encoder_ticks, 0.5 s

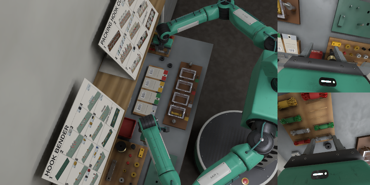R joints 67 43 -77 84 74 -85 -50, 654 -295 23, 0 0 -100, -100 1 0, 62. L joints 84 54 -91 107 -95 85 -127, 561 281 119, 0 0 -100, -1 100 0, 74. Torso joints 598. Base. Camera 387 742 1755, 17 -38 -91, -95 -31 -4
2812,2543,1169,3000,2887,1083,1477,62,3001,2666,1017,3265,965,3019,609,74,598,0,0,2048

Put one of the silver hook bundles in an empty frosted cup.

2828,2547,1172,3035,2896,1058,1506,59,3000,2667,1017,3265,964,3018,609,74,599,0,0,2048
